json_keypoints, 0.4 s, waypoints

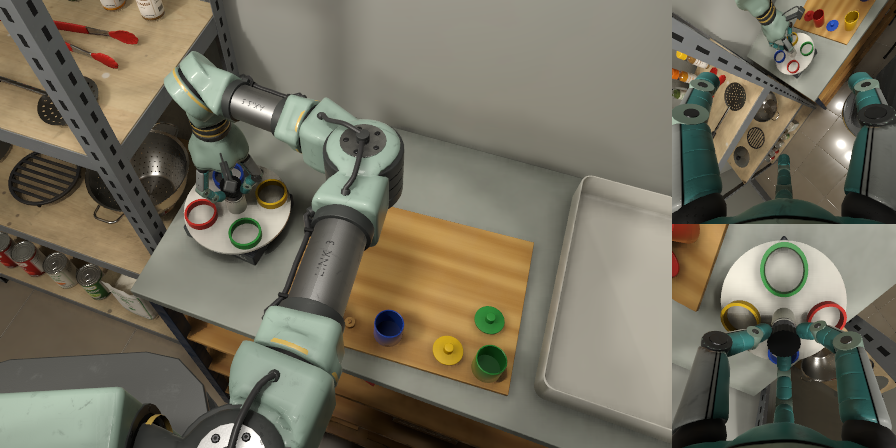R 559 -131 958, -1 0 -100, 24 97 0, 32, tips 0 -24 146, 21 12 146, -21 12 146. L 373 136 1263, 46 -51 -73, -80 -60 -8, 142, tips 0 82 147, 71 -41 147, -71 -41 147. Base. Camera -30 -308 1784, 52 0 -86, -5 -100 -3
{"right": {"points": [560.2, -130.8, 1078.2, 552.9, -156.5, 958.3, 565.5, -105.5, 958.1], "thumb": [0.0, -24.1, 146.0], "index": [21.3, 11.7, 146.2], "middle": [-21.0, 12.2, 145.6]}, "left": {"points": [318.1, 196.2, 1350.5, 308.4, 86.9, 1256.1, 437.3, 184.3, 1269.2], "thumb": [0.0, 82.0, 146.6], "index": [71.1, -41.0, 146.5], "middle": [-71.1, -41.1, 146.5]}, "base": [0.0, 0.0, 0.000]}

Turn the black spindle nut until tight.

{"right": {"points": [561.1, -131.8, 1079.3, 546.7, -144.9, 959.4, 573.1, -118.4, 959.2], "thumb": [0.0, -15.6, 142.5], "index": [8.8, 6.7, 140.7], "middle": [-10.5, 6.2, 141.1]}, "base": [0.1, 0.1, 0.000]}
